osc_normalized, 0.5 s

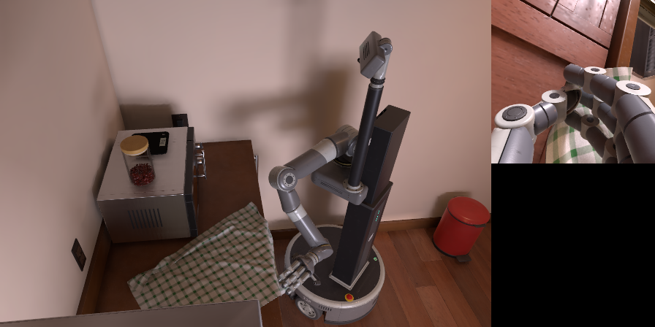R -36 623 800, 5 99 11, -43 -7 90, 0, tips 0 -7 176, 30 -2 175, 0 13 180, -30 0 175. Camera -479 1373 2166, 50 -58 -64, -77 -64 -1

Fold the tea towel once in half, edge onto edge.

[-0.064, -0.076, 0.130, -0.191, 0.339, 0.135, 1.00, 0.000, 0.000, 0.000, 0.000, 0.000, 0.000, 0.000, 0.000, 0.000, 0.000, 0.000, 0.000]
